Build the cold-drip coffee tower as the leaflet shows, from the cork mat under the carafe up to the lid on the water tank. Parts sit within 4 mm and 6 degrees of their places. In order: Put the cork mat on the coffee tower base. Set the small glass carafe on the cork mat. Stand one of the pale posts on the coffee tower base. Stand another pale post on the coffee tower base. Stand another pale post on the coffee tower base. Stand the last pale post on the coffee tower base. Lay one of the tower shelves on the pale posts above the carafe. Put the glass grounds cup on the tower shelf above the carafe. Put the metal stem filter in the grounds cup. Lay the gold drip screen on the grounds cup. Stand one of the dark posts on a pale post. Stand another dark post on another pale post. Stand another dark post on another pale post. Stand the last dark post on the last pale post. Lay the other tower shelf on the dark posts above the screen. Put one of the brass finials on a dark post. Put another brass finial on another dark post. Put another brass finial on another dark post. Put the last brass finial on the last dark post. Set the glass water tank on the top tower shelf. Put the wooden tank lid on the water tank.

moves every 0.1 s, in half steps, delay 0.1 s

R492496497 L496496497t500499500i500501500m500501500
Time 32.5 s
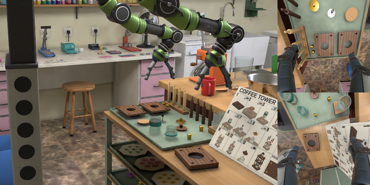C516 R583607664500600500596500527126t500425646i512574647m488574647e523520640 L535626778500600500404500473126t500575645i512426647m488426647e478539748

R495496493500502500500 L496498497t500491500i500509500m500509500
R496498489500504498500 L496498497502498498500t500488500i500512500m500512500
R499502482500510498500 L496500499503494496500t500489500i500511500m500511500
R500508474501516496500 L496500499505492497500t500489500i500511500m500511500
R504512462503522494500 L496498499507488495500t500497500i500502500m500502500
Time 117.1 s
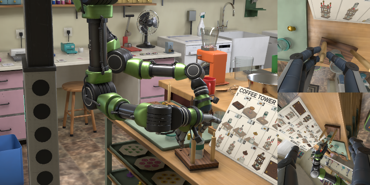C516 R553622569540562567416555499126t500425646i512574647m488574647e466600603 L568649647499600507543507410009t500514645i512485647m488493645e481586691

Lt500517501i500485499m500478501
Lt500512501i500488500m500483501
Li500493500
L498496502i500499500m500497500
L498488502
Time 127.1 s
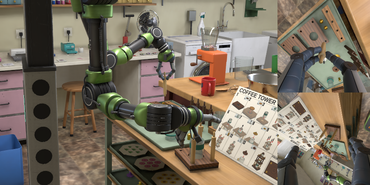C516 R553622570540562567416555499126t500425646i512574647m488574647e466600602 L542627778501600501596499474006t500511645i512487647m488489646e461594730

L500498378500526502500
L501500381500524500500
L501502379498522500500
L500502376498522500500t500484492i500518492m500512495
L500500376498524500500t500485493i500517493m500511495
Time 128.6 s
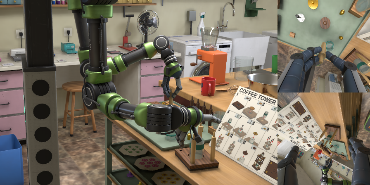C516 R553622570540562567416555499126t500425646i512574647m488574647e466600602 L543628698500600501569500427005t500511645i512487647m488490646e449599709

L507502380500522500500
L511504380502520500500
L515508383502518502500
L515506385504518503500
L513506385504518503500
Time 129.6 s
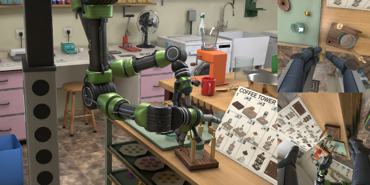C516 R553622569540562567416555499126t500425646i512574647m488574647e466600602 L548632647498600506544506410005t500511645i512487647m488490645e466594695

L499552480
L497540491
L496530497t500488495i500516494m500508497
L498518500i500515494m500507497
hold
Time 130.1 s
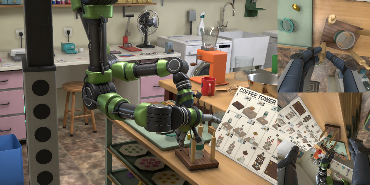C516 R553622570540562567416555499126t500425646i512574647m488574647e466600603 L549642641498600506543506410005t500511645i512487647m488490645e466594693

hold
hold
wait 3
L497498504
hold
hold
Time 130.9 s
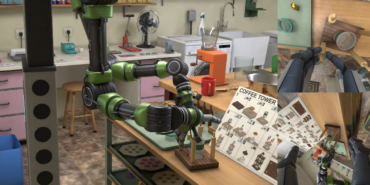C516 R553622569540562567416555499126t500425646i512574647m488574647e466600603 L549643641498600506543506410006t500511645i512487647m488490646e466594693

hold
L496500501500500498500
L494504501
L494504501501500496500
L496504501499500496500
hold
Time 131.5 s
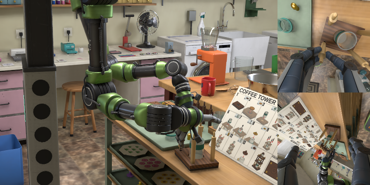C516 R553622569540562567416555499126t500425646i512574647m488574647e466600603 L549644641500600506543506410006t500511645i512487647m488490646e465594694

L498502502499500496500
hold
hold
hold
L498500502t500488495i500516493
L498502502
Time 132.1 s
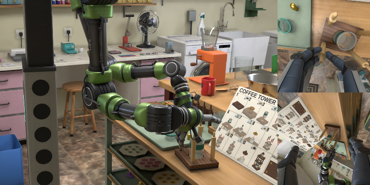C516 R553622569540562567416555499126t500425646i512574647m488574647e466600603 L549645641502600505543504410006t500511645i512487647m488490646e464595694

L498504502
L498506502
L498508502
L498510500
L498510500
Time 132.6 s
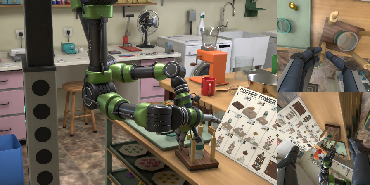C516 R553622569540562567416555499126t500425646i512574647m488574647e466600603 L549646641502600505543504410006t500511645i512487647m488490646e464595694

L498510500
L500510502
L499508504
hold
L498502502
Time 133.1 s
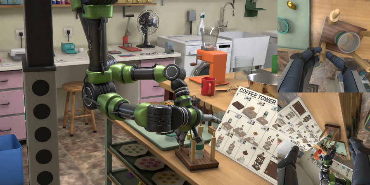C516 R553622569540562567416555499126t500425646i512574647m488574647e466600603 L549648641502600505543504410006t500511645i512487647m488490646e464595694

hold
Li500517492m500508497
Lt500485493i500519491m500509496
Lt500488495i500515494m500508497
L496500501t500496498i500505498m500503499
L496498501t500501500i500499500m500499500
Lt500502500i500498500m500498500
Lt500503500i500497500m500496500
L498498502t500504500i500496500m500495500
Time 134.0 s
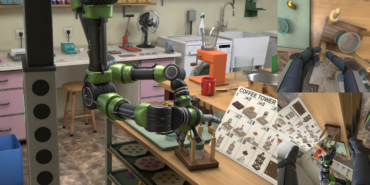C516 R553622569540562567416555499126t500425646i512574647m488574647e466600602 L549648641502600505543504410010t500513645i512484647m488488646e464595694

Lt500514500i500488499m500486500
Lt500514501i500488500m500485501
Lt500511500m500489501
Li500496500
L498496502i500499500
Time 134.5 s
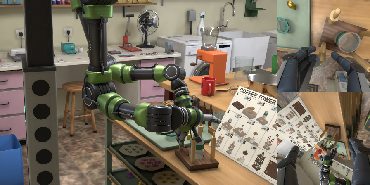C516 R553622569540562567416555499126t500425646i512574647m488574647e466600603 L549648641502600505543504410039t500529646i512472647m488473646e464595694

L498490502
L498480502
L500460502
L502442502
L500430502
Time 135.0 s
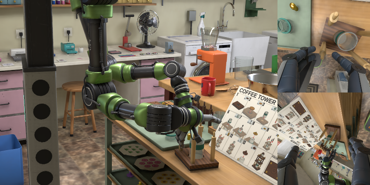C516 R553622569540562567416555499126t500425646i512574647m488574647e466600603 L549644641502600505543504410041t500530645i512471647m488472647e464595694

L497430504
L496444501
L496462501
L496480499
hold
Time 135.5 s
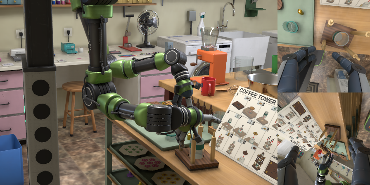C516 R553622569540562567416555499126t500425646i512574647m488574647e466600603 L549632642502600505543504410041t500530645i512471647m488472647e465594694

hold
hold
L494500509t500504500i500496500m500495500
L489502520t500513500i500487500m500487500
L483506542t500520500i500480500m500479500
L476510563t500525500i500475500m500475500
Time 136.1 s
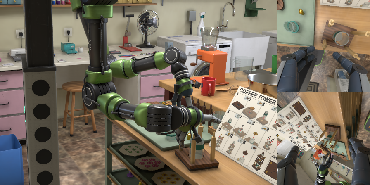C516 R553622569540562567416555499126t500425646i512574647m488574647e466600603 L548632643502600505543504410050t500534645i512467647m488467647e465594694

L472510587498498502500t500526500i500473500m500477500
L467512604t500523500i500477500m500474499
L470516613498496502500
L469520615498498500500t500509500i500491499
L469520615498498500500m500497500
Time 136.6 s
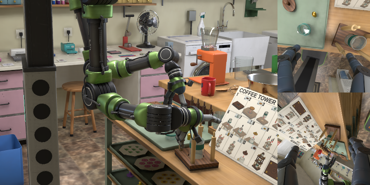C516 R553622570540562567416555499126t500425646i512574647m488574647e466600603 L543634661501600504544503410124t500571646i512431647m488429647e455598702

L467518616498498500500t500502500
L465516618498498502500
L464516620498496502500
L461518617
L459518613498498502500
